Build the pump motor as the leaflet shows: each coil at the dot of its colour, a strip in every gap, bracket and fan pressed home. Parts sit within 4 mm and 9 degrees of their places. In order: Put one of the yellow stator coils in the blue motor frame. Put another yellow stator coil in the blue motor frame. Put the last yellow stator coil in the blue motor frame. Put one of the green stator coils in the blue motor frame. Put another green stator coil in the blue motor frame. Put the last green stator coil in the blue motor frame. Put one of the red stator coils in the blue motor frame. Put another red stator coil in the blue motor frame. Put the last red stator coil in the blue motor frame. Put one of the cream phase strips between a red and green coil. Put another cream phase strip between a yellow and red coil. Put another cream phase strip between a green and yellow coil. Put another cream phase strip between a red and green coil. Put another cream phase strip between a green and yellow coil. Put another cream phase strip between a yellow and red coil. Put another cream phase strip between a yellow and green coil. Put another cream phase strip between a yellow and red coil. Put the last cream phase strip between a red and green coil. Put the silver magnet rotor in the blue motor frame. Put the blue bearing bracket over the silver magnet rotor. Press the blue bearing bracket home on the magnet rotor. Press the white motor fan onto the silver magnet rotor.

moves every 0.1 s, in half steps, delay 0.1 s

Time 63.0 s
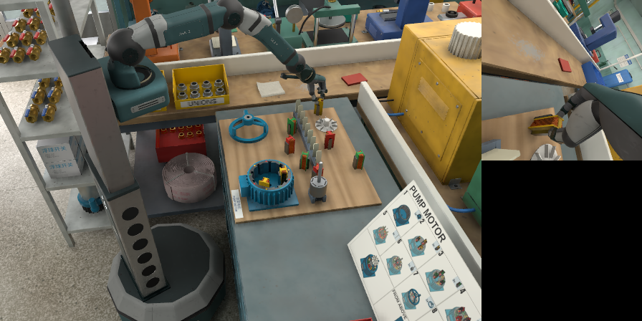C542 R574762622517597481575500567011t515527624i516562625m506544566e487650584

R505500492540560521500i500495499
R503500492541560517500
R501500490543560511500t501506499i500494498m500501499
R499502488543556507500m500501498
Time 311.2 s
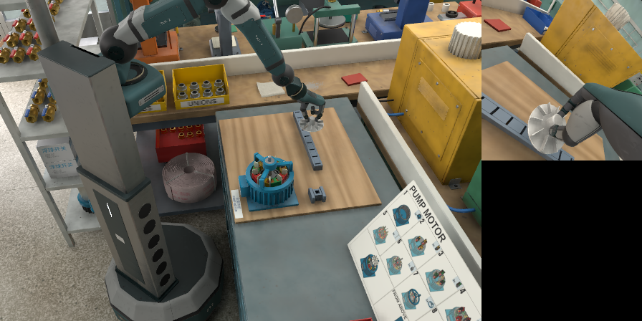C542 R557745567502600500600498504008t515530624i516561625m507545563e479623561

R430458395500520502500
R430456395500520502500
R430458395500520502500
R430458395500522502500
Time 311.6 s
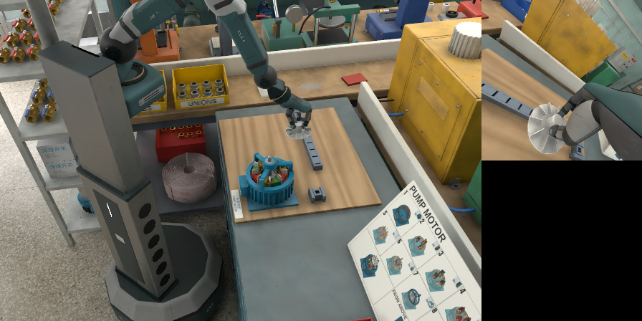C542 R542736546502600500599498489008t515530624i516561625m507545563e470609551

R430458395500524502500
R429458393500524500500
R432462395498524500500
R436474405500524502500
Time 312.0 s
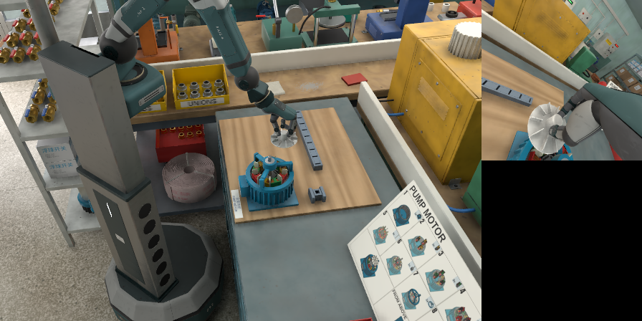C542 R527727525502600500596498471008t515530624i516561625m507545563e459598542

R443490416500520502500
R461510441498514502500
R479524466500508500500
R491520483
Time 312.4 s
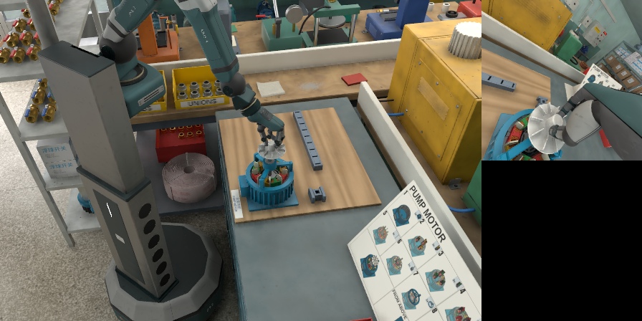C542 R517726511502600500591499460008t515530624i516561625m507545563e453595535

hold
hold
R500498498500500500500
R500500498
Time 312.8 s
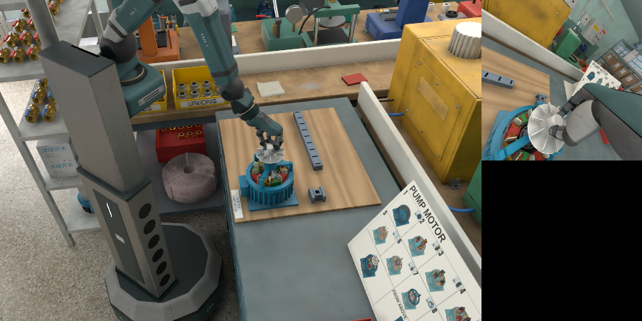C542 R517728509502600500591499458008t515530624i516561625m507545563e454596533

R498504500498498502500
R496506500498496502500
R498510500
R500512500
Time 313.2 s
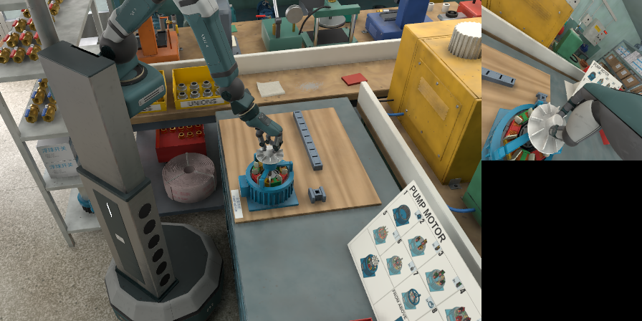C542 R516729509501600499592499460008t515530624i516561625m507545563e454597533

R500514500
R500514500
R500510500
hold
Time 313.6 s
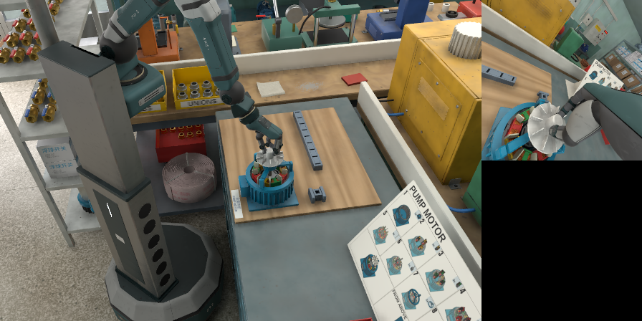C542 R516732509501600499592499460008t515530624i516561625m507545563e456599532

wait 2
R500502500t504529488i505473487
R500504500498496500500t504522492i504479492
R500504502486480505500t503517494i503483494
R500502504477466508500t503514496i501486496
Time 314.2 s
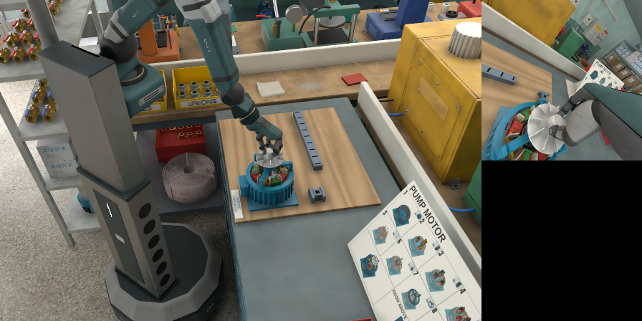C542 R516733509500600498592499461008t515530624i517562625m507545563e457599532

R500500504482476505500t501512497i500488496
R500500502494492502500t501510498i501489497
Rt500509498i501490497
R500500500500500500500t500509498i501491498
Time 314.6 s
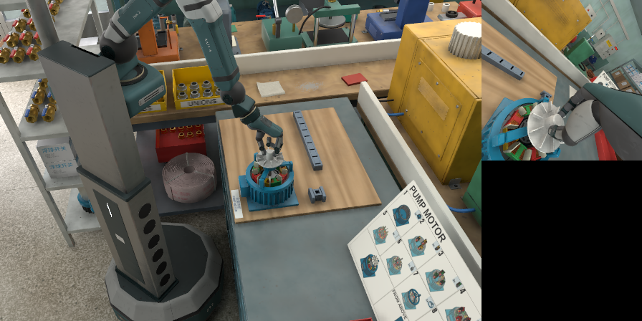C542 R516733509498599487597499476009t517529624i515562625m507545563e458600533

Rt501512497i502488497
Rt502523492i504477491m500500502
Rt503535484i507466482
R498504500t503535484i507466482m499500500
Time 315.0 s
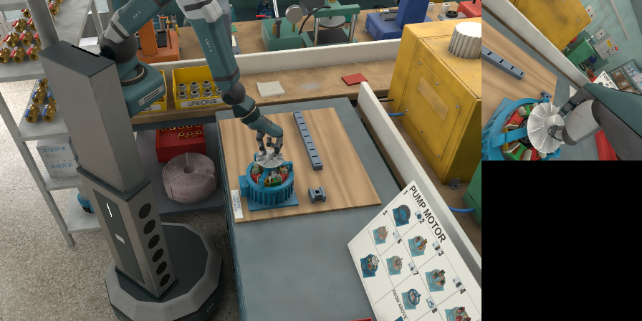C542 R516733509498599487597499476009t517530624i515562625m507545563e458600533

R498508500t503536483i507464481
R500514500m500500499
R500518500
R500520500
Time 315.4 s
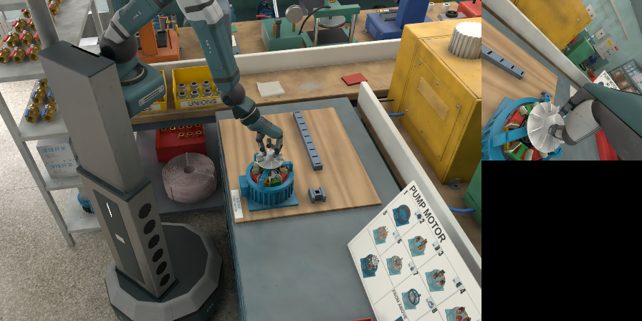C542 R516735509498599487597499476008t517531624i516561625m506545563e459601532

R500526500
R500530500
R500532500
hold
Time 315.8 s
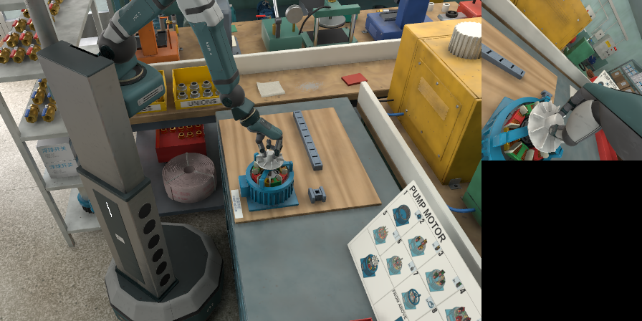C542 R516735509499599487597498476007t516531624i516561625m507545563e460602532

R500528500
R500516500
R498502502
R500492502
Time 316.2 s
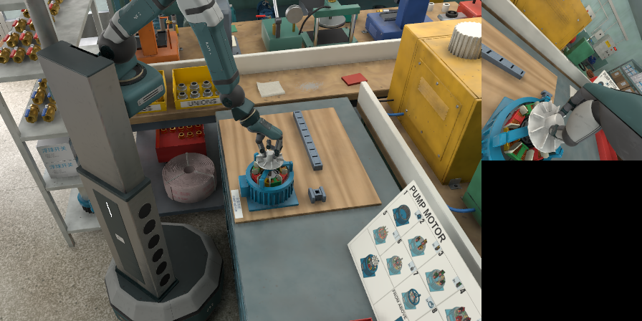C542 R516735509499599487597498476008t516530624i516561625m507545563e459602532

R500484502
R498484500
hold
hold
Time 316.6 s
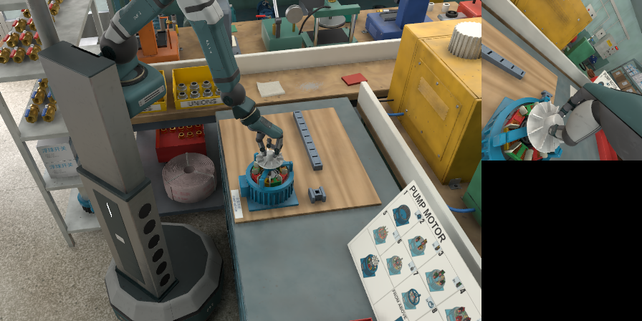C542 R516734509498599487597499476008t516530624i516561625m507545563e458600532

hold
R500498500
R500504500t502529489i505473488
R500504500t500510497i501490497
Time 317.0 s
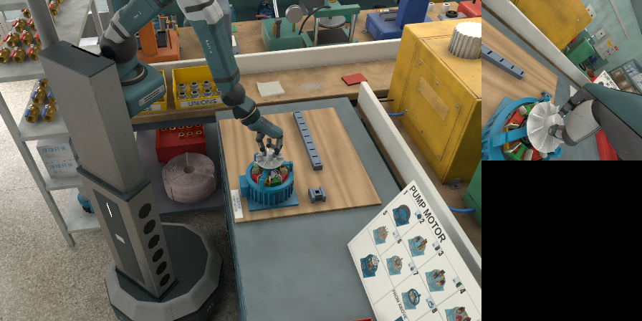C542 R516735509498599487597499476008t516530624i516561625m507545563e458600532

Rt500499500i500501500
Rt500497500i500503500
Rt501496500i501505500
Rt500488500i501515500m500498503
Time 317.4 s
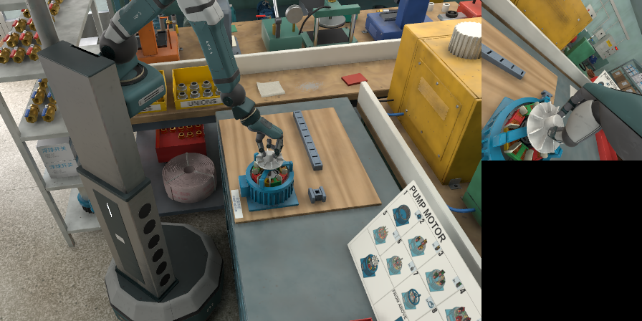C542 R516735509498599487597499476013t516526624i515564625m507545563e459601532

R498500500i500513500m500498505
Rt499493500i499508500m500499509
hold
Rt499501500m499501505
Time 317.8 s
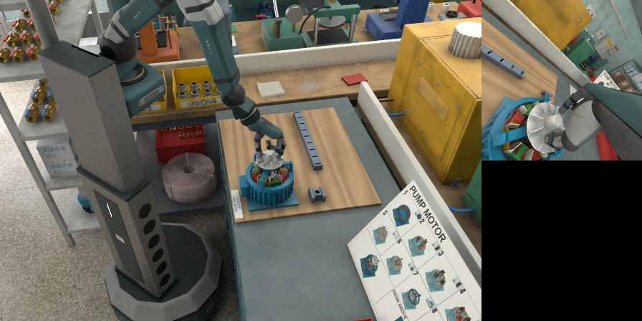C542 R516735509498599487597499476028t516516624i515576625m507543570e458601532

R500496500
R498478502m500500502
R494458502t500494500i500506500m500500501
R477438510t500487500i500513500
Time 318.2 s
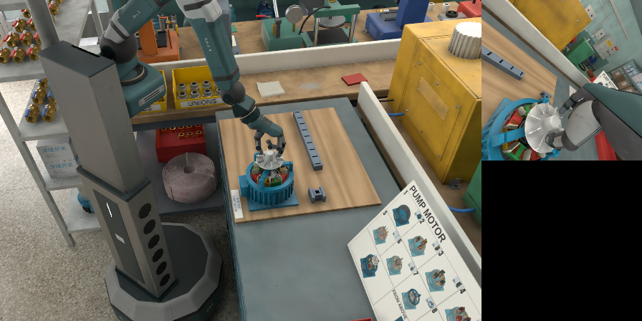C542 R516731509498599487597499476028t515517624i515576625m506543574e457599533

R461424517
R452418522
R450418522
R457434517
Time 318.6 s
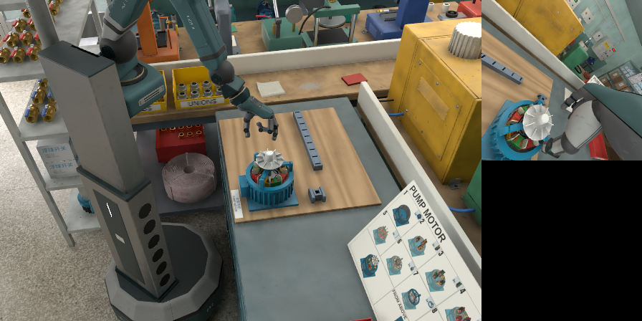C542 R509718513498599487597499476046t515505624i515589625m506544574e444587539

R471456512
R486478505
hold
hold
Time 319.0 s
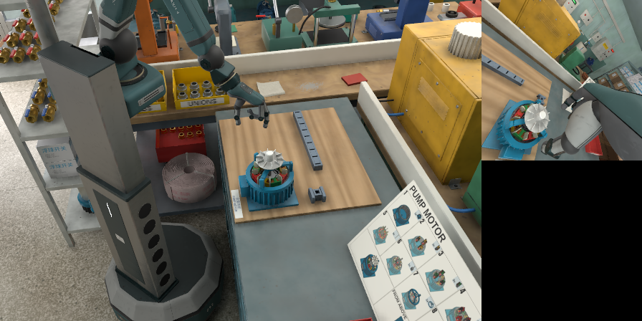C542 R502707515498599487597499476047t515504624i515589625m506544574e431581544

hold
hold
hold
hold
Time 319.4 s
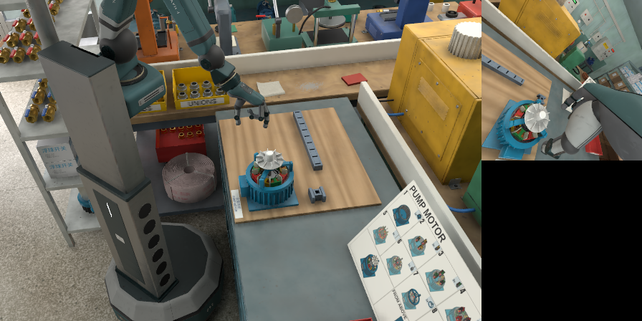C542 R502707515498599487597499476047t515504624i515589625m506544574e431581544

hold
hold
hold
hold
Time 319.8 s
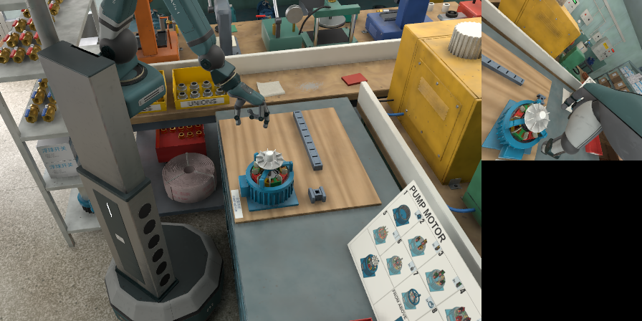C542 R502707515498599487597499476047t515504624i515589625m506544574e431581544

done
